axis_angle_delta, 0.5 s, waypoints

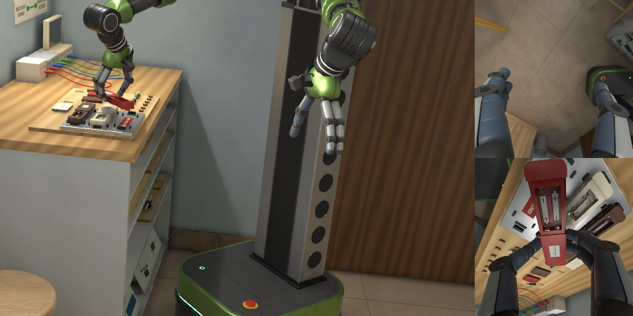R 506 -164 890, 4 -17 -98, 100 9 2, 33, tips 0 -25 145, 12 24 146, -12 24 146. L 440 592 986, 10 7 -99, -16 -98 -9, 126, tips 0 75 145, 12 -74 147, -12 -74 147. Base. Camera 1445 1580 1413, -60 -73 -33, -79 60 10

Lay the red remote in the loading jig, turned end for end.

right position: -3.1 2.9 -1.1; rotation: 0.01 0.00 -1.00 38.1; gripper: 1.8; thumb: 0.0 1.5 -0.5; index: 0.0 -1.4 -0.5; middle: 0.0 -1.3 -0.4
left position: 0.0 0.0 0.0
base: 0.0 0.0 0.0
